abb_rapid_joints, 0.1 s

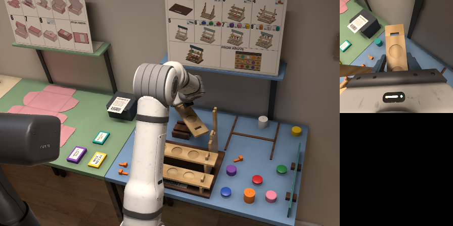R joints 20 31 103 67 29 -98, 697 -132 175, 62 24 -75, 37 -93 0, 58. Torso joints 480. Base. Camera -417 -141 1090, 75 4 -66, -4 -99 -11
MoveAbsJ [20.5,31.3,102.8,66.8,28.9,-97.9], vmax, fine, tool0;
g_MoveTo 57.7;
Set_torso [480.0];
Set_base [0.0,0.0,0.0];

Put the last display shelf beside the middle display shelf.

MoveAbsJ [21.0,24.1,110.4,56.6,27.4,-87.7], vmax, fine, tool0;
g_MoveTo 47.8;
